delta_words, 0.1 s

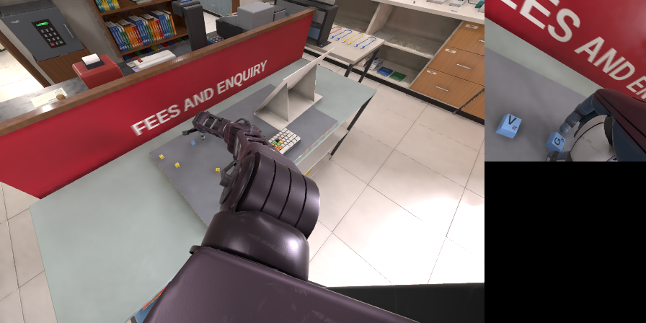R -195 649 617, 1 100 0, -31 0 95, 14, tips 13 21 104, 13 58 106, 6 36 62, -8 33 56, -18 32 50. Base. Head -72 54. Camera 676, 0 81 58, 100 0 0

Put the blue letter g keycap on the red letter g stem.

R right 0 tipaway 0 close 2t500503500i500496500m500500500r500500500l500500500 B500500500
